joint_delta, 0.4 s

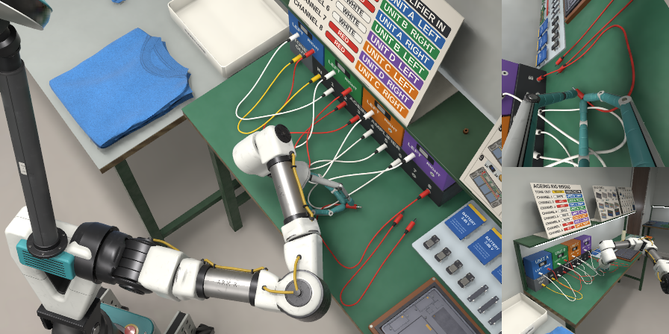R joints 27 99 6 123 -120 114 105, 462 -583 16, 9 -71 -70, -8 69 -72, 11, tips 0 -25 200, 5 -1 196, -6 -1 196. Torso joints 119. Base. Camera -341 -786 1829, 41 22 -89, 33 -94 -9

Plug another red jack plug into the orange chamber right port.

R500525496494521484505503t500500500i487499495m513498495 B500500500
